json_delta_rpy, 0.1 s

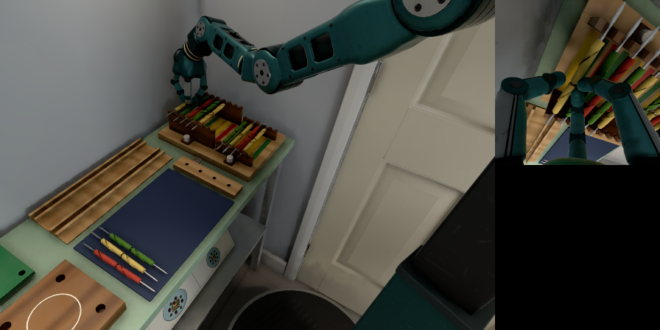R 667 11 92, 0 1 -100, -93 -36 -1, 13, tips 0 -26 151, 8 4 151, -8 5 151. Base. Camera -108 453 653, 54 -50 -67, -60 -79 10

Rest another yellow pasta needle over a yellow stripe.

{"arm": {"grip": 0.20, "thumb": {"thumb_x": 0.0, "thumb_y": 0.9, "thumb_z": -0.1}, "index": {"index_x": 1.2, "index_y": 0.9, "index_z": 0.4}, "middle": {"middle_x": -1.7, "middle_y": 0.9, "middle_z": 0.5}}}
